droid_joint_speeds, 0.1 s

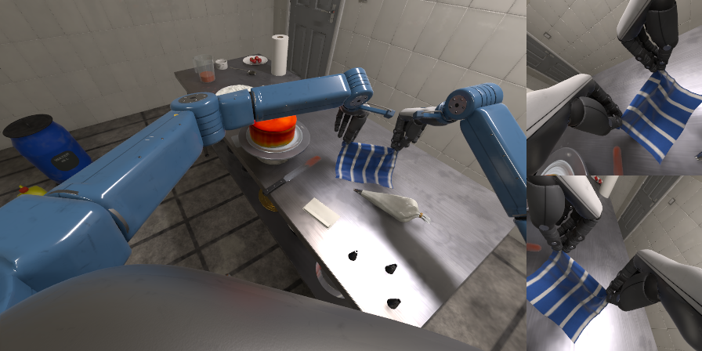R joints 49 41 -32 91 49 -79 13, 859 -339 131, -1 0 -100, 97 23 -1, 0, tips 20 57 177, 29 73 179, 5 70 177, -18 70 173, -39 73 155. L joints 80 8 -81 74 51 -68 47, 858 -162 130, -1 1 -100, -93 37 1, 0, tips 21 -58 177, 30 -75 180, 6 -70 178, -18 -70 172, -39 -73 155. Torso joints 380. Camera 137 15 651, 65 16 -75, 23 -97 0

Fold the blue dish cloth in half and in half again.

[-0.05, -0.09, -0.03, -0.20, -0.13, 0.30, -0.11, 1.00, 0.000, 0.000, 0.000, 0.000, 0.000, 0.000, 0.000, 0.000, 0.000, 0.000, 0.000, 0.000, 0.000, 0.000, 0.000, -0.09, -0.07, -0.05, -0.21, -0.19, 0.24, -0.05, 1.00, 0.000, 0.000, 0.000, 0.000, 0.000, 0.000, 0.000, 0.000, 0.000, 0.000, 0.000, 0.000, 0.000, 0.000, 0.000, 0.000]
